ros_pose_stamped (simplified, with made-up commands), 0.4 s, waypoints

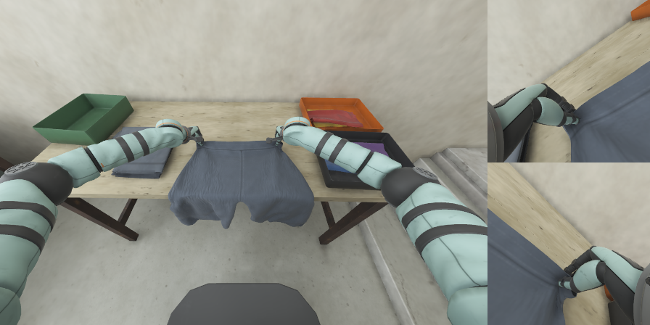R 679 -143 840, 15 7 -99, 99 -4 15, 0, tips 13 32 105, 17 42 105, 2 38 105. L 679 183 840, 16 -24 -96, -99 -5 -15, 0, tips 12 -33 106, 18 -43 106, 3 -43 106. Base. Head 0 40. Camera 160 0 1321, 64 0 -76, 0 -100 0
right_pose: {position: {x: 0.6793, y: -0.1432, z: 0.8400}, orientation: {x: 0.717, y: 0.693, z: 0.077, w: 0.029}}
right_gripper: {position: 0.0000}
right_thumb: {thumb_x: 0.0126, thumb_y: 0.0321, thumb_z: 0.1051}
right_index: {index_x: 0.0172, index_y: 0.0424, index_z: 0.1054}
right_middle: {middle_x: 0.0022, middle_y: 0.0383, middle_z: 0.1050}
left_pose: {position: {x: 0.6794, y: 0.1827, z: 0.8402}, orientation: {x: 0.711, y: -0.688, z: 0.141, w: 0.030}}
left_gripper: {position: 0.0000}
left_thumb: {thumb_x: 0.0122, thumb_y: -0.0333, thumb_z: 0.1058}
left_index: {index_x: 0.0179, index_y: -0.0432, index_z: 0.1058}
left_middle: {middle_x: 0.0029, middle_y: -0.0427, middle_z: 0.1064}
base: {forward: 0.0000, left: 0.0000, turn_left: 0.000}
head: {pan: 0.000, tilt: 0.698}

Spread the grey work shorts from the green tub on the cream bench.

right_pose: {position: {x: 0.6857, y: -0.1435, z: 0.8346}, orientation: {x: 0.717, y: 0.693, z: 0.075, w: 0.027}}
right_thumb: {thumb_x: 0.0148, thumb_y: 0.0545, thumb_z: 0.0957}
right_index: {index_x: 0.0157, index_y: 0.0275, index_z: 0.0985}
right_middle: {middle_x: 0.0039, middle_y: 0.0318, middle_z: 0.1014}
left_pose: {position: {x: 0.6864, y: 0.1829, z: 0.8345}, orientation: {x: 0.712, y: -0.688, z: 0.139, w: 0.032}}
left_thumb: {thumb_x: 0.0154, thumb_y: -0.0577, thumb_z: 0.0952}
left_index: {index_x: 0.0160, index_y: -0.0261, index_z: 0.0978}
left_middle: {middle_x: 0.0039, middle_y: -0.0342, middle_z: 0.1018}
base: {forward: 0.0741, left: -0.0001, turn_left: -0.002}
